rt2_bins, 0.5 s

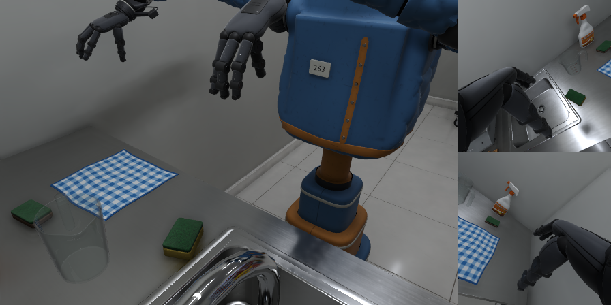R 456 -593 314, 23 -14 -96, 96 -15 25, 96, tips 17 -13 122, 29 106 123, 6 107 125, -18 107 121. L 542 -11 381, 0 0 -100, -100 0 0, 96, tips 17 13 122, 29 -106 123, 6 -107 125, -18 -107 121. Camera 994 329 563, -67 -55 -51, -63 78 -1

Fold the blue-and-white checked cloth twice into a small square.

0 177 99 123 136 133 120 0 128 128 128 128 128 128 128 128 128 128 128 128 128 128 128 128 128 128 0 128 128 128 128 128 128 128 128 128 128 128 128
